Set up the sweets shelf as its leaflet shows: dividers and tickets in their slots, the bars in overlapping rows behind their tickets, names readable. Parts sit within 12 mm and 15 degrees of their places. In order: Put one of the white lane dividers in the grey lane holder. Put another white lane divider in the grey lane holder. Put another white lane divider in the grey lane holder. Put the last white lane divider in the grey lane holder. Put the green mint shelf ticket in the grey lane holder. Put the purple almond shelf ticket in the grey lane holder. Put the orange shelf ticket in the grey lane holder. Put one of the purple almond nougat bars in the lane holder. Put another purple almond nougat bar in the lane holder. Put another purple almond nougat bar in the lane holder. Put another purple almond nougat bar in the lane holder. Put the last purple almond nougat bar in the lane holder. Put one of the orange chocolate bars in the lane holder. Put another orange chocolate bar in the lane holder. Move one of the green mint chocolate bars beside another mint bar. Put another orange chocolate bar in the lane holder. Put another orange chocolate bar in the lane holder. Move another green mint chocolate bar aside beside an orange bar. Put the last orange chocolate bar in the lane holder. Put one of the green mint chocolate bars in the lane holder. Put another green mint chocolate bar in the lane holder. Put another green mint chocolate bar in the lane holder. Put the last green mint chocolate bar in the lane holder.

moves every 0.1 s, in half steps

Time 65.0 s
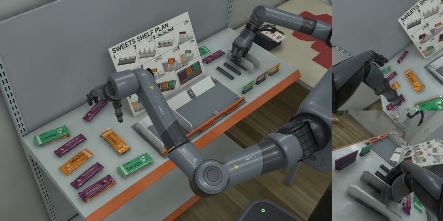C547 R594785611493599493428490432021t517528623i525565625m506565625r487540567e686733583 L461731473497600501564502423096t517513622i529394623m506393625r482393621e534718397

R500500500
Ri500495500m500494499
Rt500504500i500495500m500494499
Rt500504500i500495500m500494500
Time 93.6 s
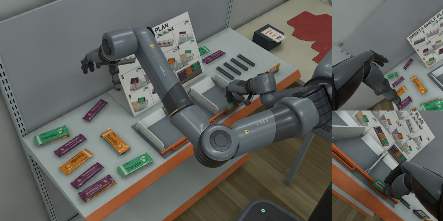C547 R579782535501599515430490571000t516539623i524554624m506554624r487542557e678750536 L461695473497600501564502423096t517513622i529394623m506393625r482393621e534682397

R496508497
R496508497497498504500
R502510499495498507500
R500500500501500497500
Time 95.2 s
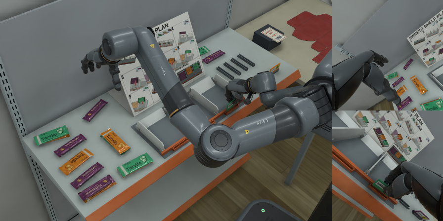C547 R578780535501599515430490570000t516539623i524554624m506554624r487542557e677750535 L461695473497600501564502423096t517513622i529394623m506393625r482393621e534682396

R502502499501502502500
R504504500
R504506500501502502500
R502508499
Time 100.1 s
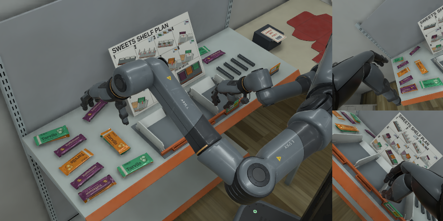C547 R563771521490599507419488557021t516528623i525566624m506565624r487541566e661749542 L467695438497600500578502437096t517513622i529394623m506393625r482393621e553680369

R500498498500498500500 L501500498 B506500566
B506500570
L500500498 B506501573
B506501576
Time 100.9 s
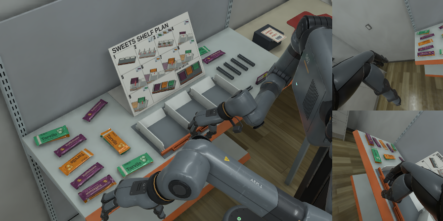C547 R539770476488599502402488513021t516528623i525566624m506565624r487541566e617749541 L492695358498600499598502480096t517513622i529394623m506393625r482393621e597680338

B507501583
B506501583
B506501582
B506501581
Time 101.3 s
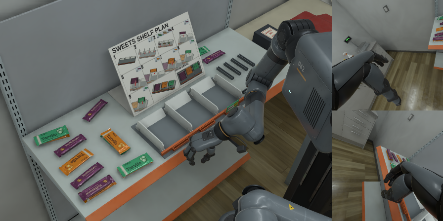C547 R535770452488599499401488491021t516528623i525566624m506565624r487541566e595749532 L516695327498600498600502502096t517513622i529394623m506393625r482393621e627680330

B506501579
B506501576
B506501572
B505501568
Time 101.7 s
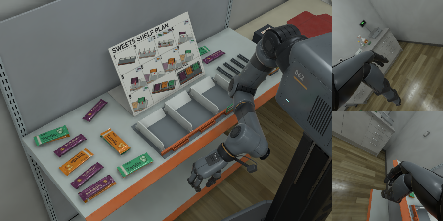C547 R538770424489599496407488465021t516528623i525566624m506565624r487541566e577749518 L552695298498600498596502528096t517513622i529394623m506393625r482393621e654680329

B505501563
B504501559
R500500503 B504501554
B504501548
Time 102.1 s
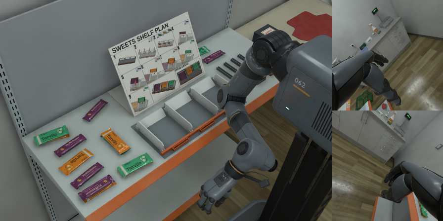C547 R544770406490599494415488449021t516528623i525566624m506565624r487541566e566749506 L581695284499600498589502545096t517513622i529394623m506393625r482393621e676680334

L498500501 B503501542
B502501535
L497498502 B502501529
B501501522
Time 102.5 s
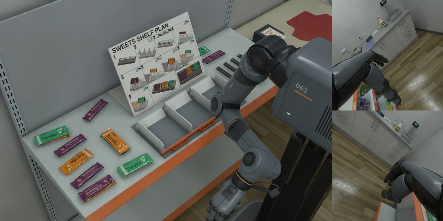C547 R549770396490599493421488440021t516528623i525566624m506565624r487541566e560749497 L598695279499600498584502554096t517513622i529394623m506393625r482393621e688681338

L498500501 B501501515
R499500503500502500500 L497500502 B500501508
B504501503
R498500501 B511501500
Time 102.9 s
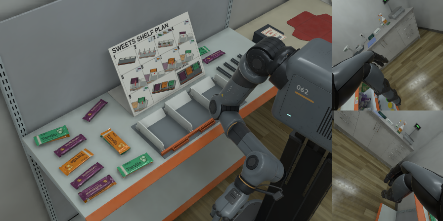C547 R551770393490599493423488438021t516528623i525566624m506565624r487541566e558749494 L604695277499600498582502557096t517513622i529394623m506393625r482393621e691681339

B516501498
B512501493
B505501489
B501501488
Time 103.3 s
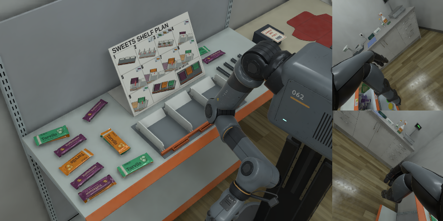C547 R546771388491599493422489438021t516528623i525566624m506565624r487541566e555749491 L599696272499600498582502557096t517513622i529394623m506393625r482393621e687681335

B501501487
B502501482
B504501475
L493506493 B505501467
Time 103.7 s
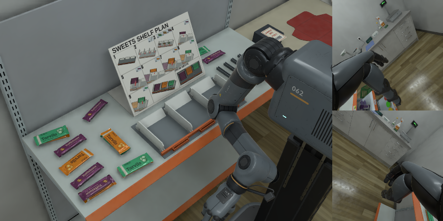C547 R544770394490599493419488443021t516528623i525566624m506565624r487541566e557749494 L590695276499600497585502552096t517513622i529394623m506393625r482393621e680681332

B506501459
R498500504 L495500504 B507501452
B508501447
B509501441
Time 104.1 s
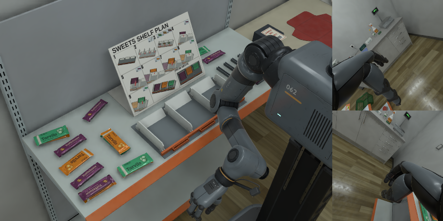C547 R534770403489599495412488453021t516528623i525566624m506565624r487541566e560749501 L565695280499600498591502541096t517513622i529394623m506393625r482393621e662681324

B509501436
L496502499 B510500431
B511500426
R497500503 B512500422
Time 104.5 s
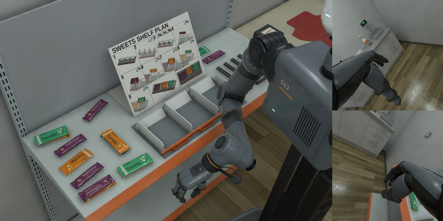C547 R525770417488599497406488468021t516528623i525566624m506565624r487541566e567749511 L535696290498600498597502526096t517513622i529394623m506393625r482393621e634681318

B512500418
B512500415
L499498502 B512500412
B513500410
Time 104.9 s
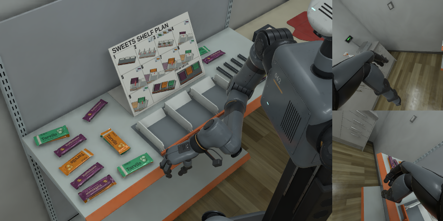C547 R514770442488599500401488493021t516528623i525566624m506565624r487541566e579749521 L491695317498600498600502500096t517513622i529394623m506393625r482393621e598681317

B514500409
B514500407
B514500406
B514499406
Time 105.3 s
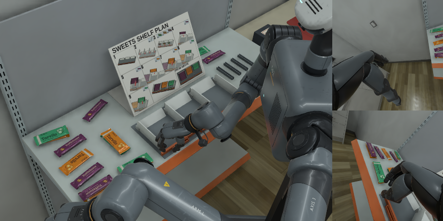C547 R511770468488599503402488519021t516528623i525566624m506565624r487541566e593749528 L457695353498600499597502475096t517513622i529394623m506393625r482393621e560681326

B513499407
B513499408
B513499411
B513500414
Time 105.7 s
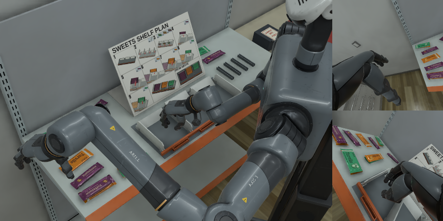C547 R513770491489599505409488540021t516528623i525566624m506565624r487541566e609749531 L435695391498600500589502454096t517513622i529394623m506393625r482393621e526681345

B513500417
B513500420
B512500422
L502500499 B511500426
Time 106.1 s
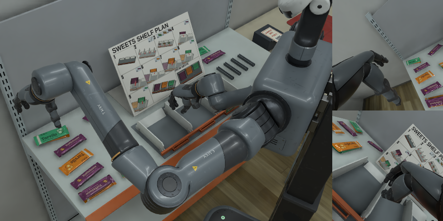C547 R521770514491599507421488560021t516528623i525566624m506565624r487541566e623749531 L422695434497600500576502435096t517513622i529394623m506393625r482393621e501681368

B510500432
B509500437
L501498497 B509500443
B508500449
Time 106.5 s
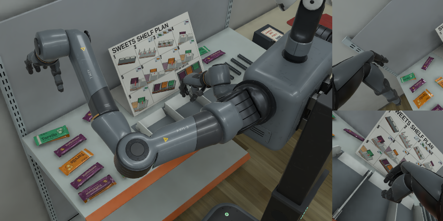C547 R532770530492599509433488574021t516528623i525566624m506565624r487541566e634749528 L419695471497600500562502422096t517513622i529394623m506393625r482393621e485681390

R499500498 B507500456
L501500497 B506500462
B505500469
B504500475
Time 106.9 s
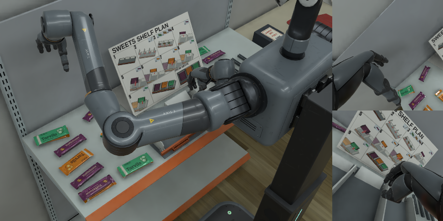C547 R540770541494599510444488582021t516528623i525566624m506565624r487541566e641749525 L421695496498600501551502414096t517513622i529394623m506393625r482393621e477681405

L500498497 B503500483
R499500498 L499500496 B502500491
L499500496
hold
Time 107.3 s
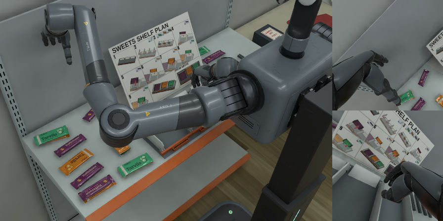C547 R543771543494599510447488584021t516528623i525566624m506565624r487541566e643749524 L422695503498600501548502412096t517513622i529394623m506393625r482393621e474681409

hold
hold
hold
B500500500
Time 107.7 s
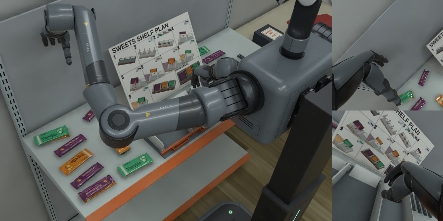C547 R543770543494599510447488584021t516528623i525566624m506565624r487541566e643749525 L422695502498600501548502412096t517513622i529394623m506393625r482393621e474681409

E498510
E495532
E491557
E489567
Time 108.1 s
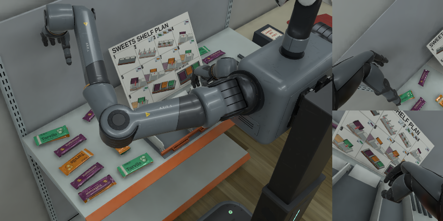C547 R543770543494599510447488584021t516528623i525566624m506565624r487541566e643749525 L422695502498600501548502412096t517513622i529394623m506393625r482393621e474681409

E491555
hold
hold
hold
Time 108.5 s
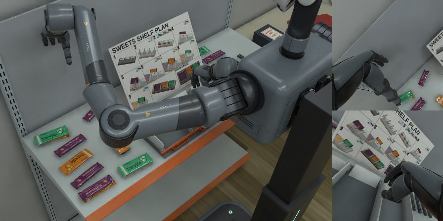C547 R543770543494599510447488584021t516528623i525566624m506565624r487541566e643749525 L422695503498600501548502412096t517513622i529394623m506393625r482393621e474681409

hold
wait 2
L503500500
L516500497
L529498491
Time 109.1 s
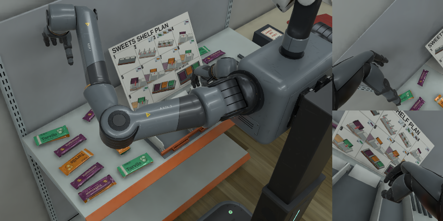C547 R543771543494599510447488584021t516528623i525566624m506565624r487541566e643749525 L424695502497600501548502412096t517513622i529394623m506393625r482393621e475680408

L533500490
L528498492
L516500497
hold
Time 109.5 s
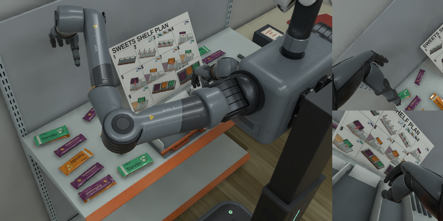C547 R543770543494599510447488584021t516528623i525566624m506565624r487541566e643749525 L429695501497600501548502412096t517513622i529394623m506393625r482393621e477679404

hold
hold
B499500500
B491500502
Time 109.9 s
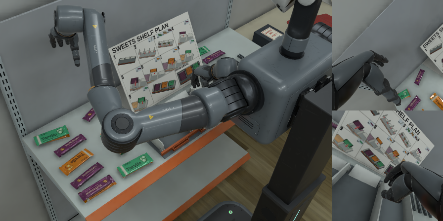C547 R543771543494599510447488584021t516528623i525566624m506565624r487541566e643749524 L429696501498600501548502412096t517513622i529394623m506393625r482393621e477679404

B480500506
B473500510
B478500512
hold
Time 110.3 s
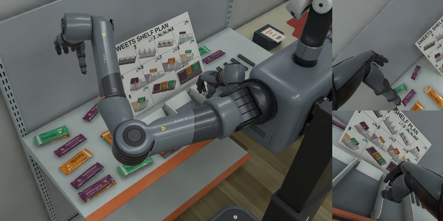C547 R549770534493599511445487583021t516528623i525566624m506565624r487541566e648749518 L436694489497600501550503413096t517513622i529394623m506393625r482393621e483679396

hold
hold
hold
hold
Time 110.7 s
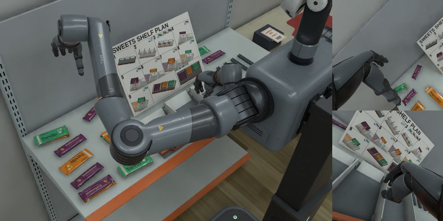C547 R546771536494599510445489583021t516528623i525566624m506565624r487541566e647749518 L433696491498600501550501413096t517513622i529394623m506393625r482393621e484679394

hold
hold
hold
hold
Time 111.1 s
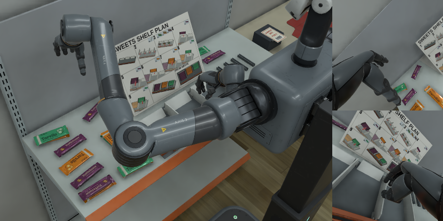C547 R548770534494599510445488583021t516528623i525566624m506565624r487541566e648749518 L435695490497600501550502413096t517513622i529394623m506393625r482393621e484679394

hold
R527502517500498500500
R560502536500496500500
R589506559498494501500
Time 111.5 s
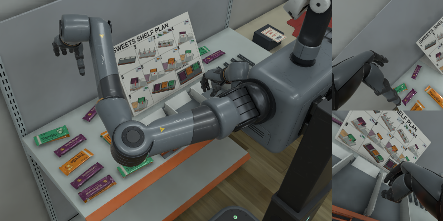C547 R555771540493599510443488582021t516528623i525566624m506565624r487541566e655747519 L434695490498600501550502413096t517513622i529394623m506393625r482393621e484679395

R606508576498494501500e625438514
R615510582500494500500e631418512
R616510579500492500500
R615508574500492500500
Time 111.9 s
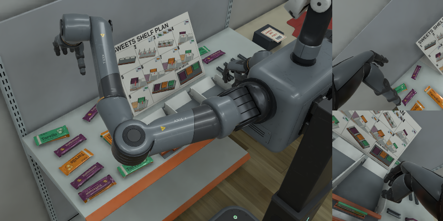C547 R580773558493599508439489578021t516528623i525566624m506565624r487541566e682730521 L435695491498600501550502413096t517513622i529394623m506393625r482393621e484679395

R612504569500492500500
R608508572502492499500
R604510578502494499500
R599512574500494500500
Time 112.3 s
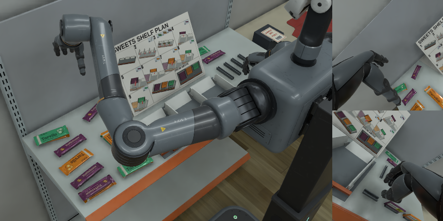C547 R604775574492599508434489575021t516528623i525566624m506565624r487541566e699708518 L435695490498600501550502413096t517513622i529394623m506393625r482393621e484679394

R590512563500494500500e530420499
R572508547500496500500
R548506533
R525504518502498499500
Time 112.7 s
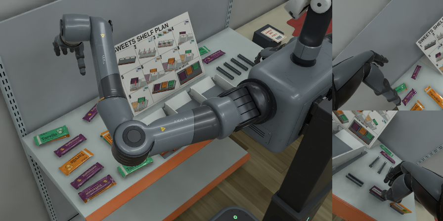C547 R617777583492599507432489573021t516528623i525566624m506565624r487541566e704694518 L435695491498600501550502413096t517513622i529394623m506393625r482393621e484679395

hold
hold
hold
hold
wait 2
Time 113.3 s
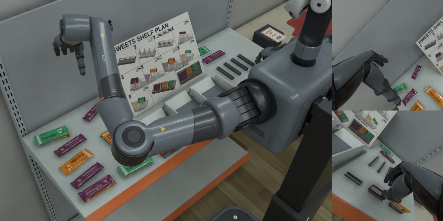C547 R618777583492599508432489572021t516528623i525566624m506565624r487541566e704694518 L435695491498600501550502413096t517513622i529394623m506393625r482393621e484679395

R502502499
hold
hold
hold
R502520499500502500500
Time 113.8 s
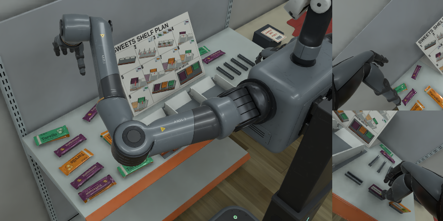C547 R618777583492599508432489572021t516528623i525566624m506565624r487541566e704694518 L435695491498600501550502413096t517513622i529394623m506393625r482393621e484679395

R504538499
R502540499
R499532498
R497518500
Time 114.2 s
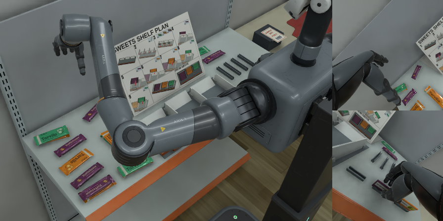C547 R618784583492599508432489573021t516528623i525566624m506565624r487541566e702701516 L435695491498600501550502413096t517513622i529394623m506393625r482393621e484679395

hold
hold
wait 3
R500498500
hold
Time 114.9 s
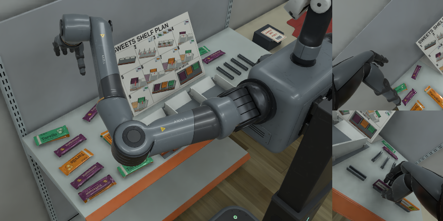C547 R618786583492599508432489573021t516528623i525566624m506565624r487541566e702702516 L435695491498600501550502413096t517513622i529394623m506393625r482393621e484679395

hold
hold
Rt500504500i500496500m500496500
hold
Rt500504500i500496500m500496500
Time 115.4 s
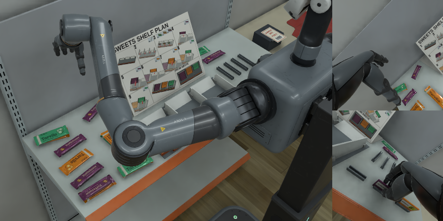C547 R618786583492599508432489573015t516531623i525563624m506562624r487541566e702702516 L435695491498600501550502413096t517513622i529394623m506393625r482393621e484679395

Rt500503500i500496500m500496500
Rt500503500i500496500m500496500
Rt500503500i500496500m500496500
Rt500503500i500496500m500496500
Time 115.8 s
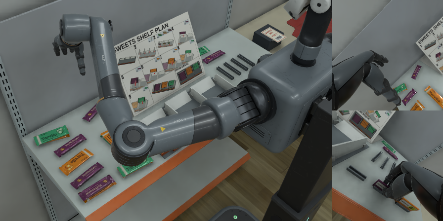C547 R618786583492599508432489573006t517535623i524558624m506557624r487541566e702702517 L435695491498600501550502413096t517513622i529394623m506393625r482393621e484679395

Rt500503500i500496500m500496500
Rt500503500i500495500m500496500
Rt500504500i500495500m500496500
Rt501508497i500497498m500497498r500500499e499506496
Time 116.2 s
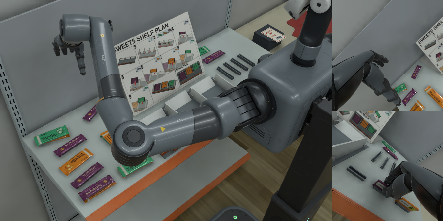C547 R618785583492599508432489573001t516536624i524554625m506554625r487541566e702702517 L435695491498600501550502413096t517513622i529394623m506393625r482393621e484679395

Rt502518493i499493496m500494496r500500497e498524478
Rt504525489i499489495m500490494e494542464
Rt503523490i499489495r500500497e490550456
Ri499488495m500489494r500500497e486552454
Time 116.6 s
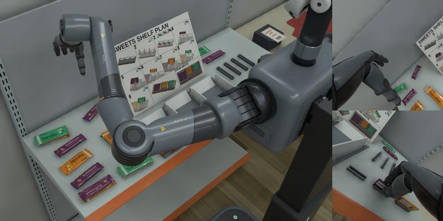C547 R618786583492599508432489573000t516539623i524554624m506554624r487541563e701709510 L435695491498600501550502413096t517513622i529394623m506393625r482393621e484679395

Re481554454
Rr500500497e475556453
Re469558453
Rr500501497e462558453
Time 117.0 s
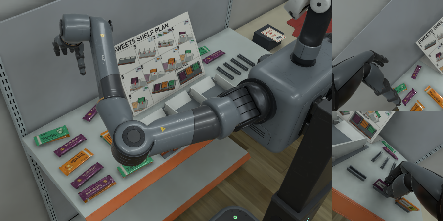C547 R618786583492599508432489573000t516539623i524554624m506554624r487541559e696721500 L435695491498600501550502413096t517513622i529394623m506393625r482393621e484679395

Re457556453
R500500500e451556455
R501498502r500501498e447552460
R500478500e468528477
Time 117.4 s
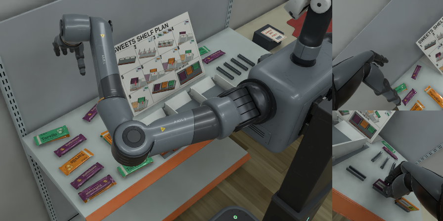C547 R618785583492599508432489573000t516539623i524554624m506554624r487542557e686733490 L435695491498600501550502413096t517513622i529394623m506393625r482393621e484679395

R500458497e495502494
R485456481
R464464462499500498500
R438470440500500497500
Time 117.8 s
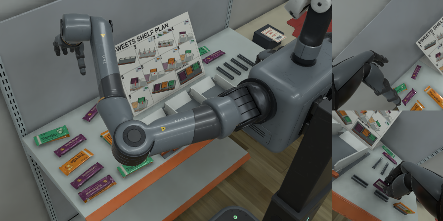C547 R613776577493599508432490573000t516539623i524554624m506554624r486542556e684734487 L435695491497600501550502413096t517513622i529394623m506393625r482393621e484679395

R419474422
R425476427500500497500
R444480440500500497500
R454484450502500499500e465516469
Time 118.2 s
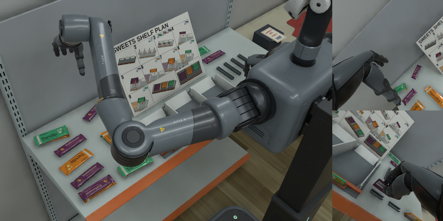C547 R598771563495599509432490573000t516539623i524554624m506554624r486542556e678738481 L434696490498600501550502413096t517513622i529394623m506393625r482393621e484679395

R458488454e412530427
R463490461e363530395
R468492467e373512407
R477494478e428500450
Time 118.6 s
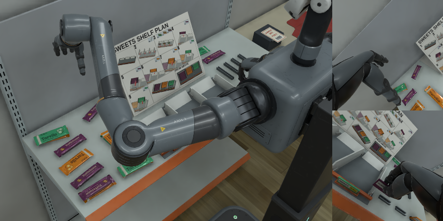C547 R590769555495599509432490573000t516539623i524554624m506554624r486542556e655742463 L434696490498600501550502413096t517513622i529394623m506393625r482393621e484679395

R490498490e475498482
hold
hold
hold
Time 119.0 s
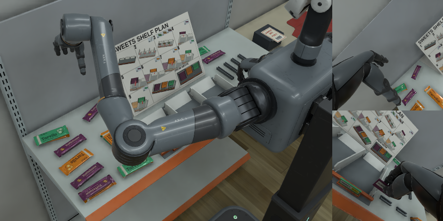C547 R590769554495599509432490573000t516539623i524554624m506554624r486542556e652742461 L435695491497600501550502413096t517513622i529394623m506393625r482393621e484679394

hold
hold
hold
R473500514e503520539
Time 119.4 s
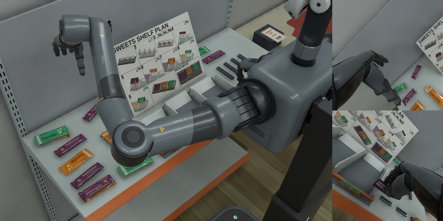C547 R589769554495599509432490573000t516539623i524554624m506554624r486542556e652742461 L434695490498600501550502413096t517513622i529394623m506393625r482393621e484679394

R440500528e503538583
R406498527500500497500e498544618
R382494516e489538635
R373494490502500499500e482526630
